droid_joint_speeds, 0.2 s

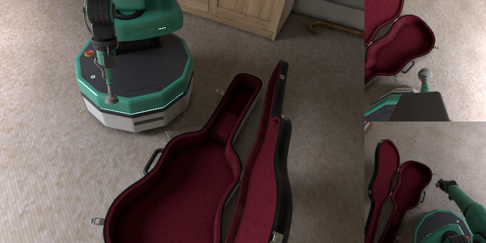R joints 18 -5 24 119 -2 23 -24, 444 -125 461, 32 -12 -94, 11 -98 16, 40. Torso joints 191. Camera 1090 -82 1153, -58 17 -80, 28 96 0

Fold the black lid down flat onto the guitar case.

[-0.55, -0.08, 0.21, 0.19, -0.04, -0.79, 0.39, 0.00, 0.000]
